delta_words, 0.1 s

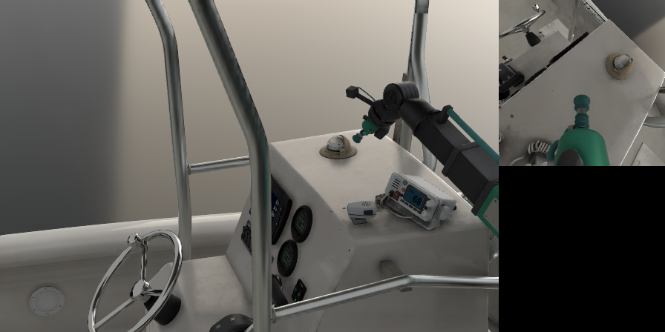R 285 788 1952, -44 77 47, 29 -38 88, 40. Camera 2114, 1 41 91, 100 -2 0

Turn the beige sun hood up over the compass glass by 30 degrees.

R right 13 down 9 away 51 tipnear 1 cw 4 tipleft 3
